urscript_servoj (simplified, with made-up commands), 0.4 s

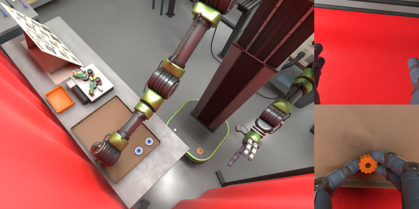R joints -4 43 40 -33 -81 -92, 705 -219 876, -2 12 -99, -18 98 13, 18, tips 0 -18 145, 12 16 147, -12 18 146. L joints -7 -55 140 -11 -31 14, 360 215 1068, 100 0 7, 7 0 -100, 126, tips 0 75 145, 12 -74 147, -12 -74 147. Torso joints 694. Base. Camera 721 22 1857, -36 -24 -90, -67 74 7
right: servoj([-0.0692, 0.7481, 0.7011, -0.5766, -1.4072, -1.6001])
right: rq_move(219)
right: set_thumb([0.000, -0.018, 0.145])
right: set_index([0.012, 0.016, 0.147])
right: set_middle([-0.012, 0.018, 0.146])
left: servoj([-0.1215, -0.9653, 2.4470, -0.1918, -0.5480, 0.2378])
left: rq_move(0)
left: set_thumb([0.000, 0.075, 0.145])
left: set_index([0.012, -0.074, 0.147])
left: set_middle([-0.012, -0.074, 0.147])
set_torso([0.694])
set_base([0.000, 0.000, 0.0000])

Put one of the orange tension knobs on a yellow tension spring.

right: servoj([-0.0574, 0.7111, 0.8248, -0.5699, -1.4714, -1.6613])
right: rq_move(251)
right: set_thumb([0.000, 0.000, 0.137])
right: set_index([0.012, 0.001, 0.140])
right: set_middle([-0.012, 0.004, 0.141])
left: servoj([-0.1225, -0.9660, 2.4472, -0.1934, -0.5476, 0.2398])
